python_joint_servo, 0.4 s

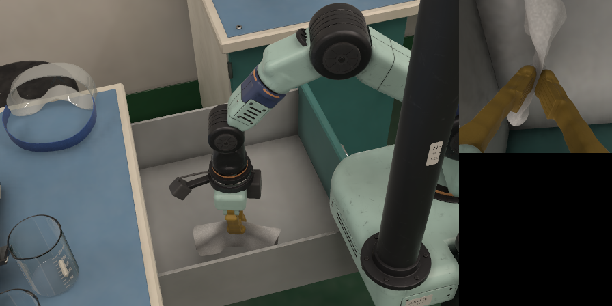R joints -74 45 97 -3 38 5, 156 310 108, 3 -1 -100, 95 -32 3, 2. Torso joints 580. Camera -449 408 889, 70 -11 -71, -23 -97 -7
arm.servo_j([-1.292, 0.777, 1.694, -0.053, 0.669, 0.091])
arm.gripper.move(0.002)
torso.move(0.580)

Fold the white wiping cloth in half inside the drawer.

arm.servo_j([-1.257, 0.798, 1.698, -0.034, 0.649, 0.042])
arm.gripper.move(0.005)
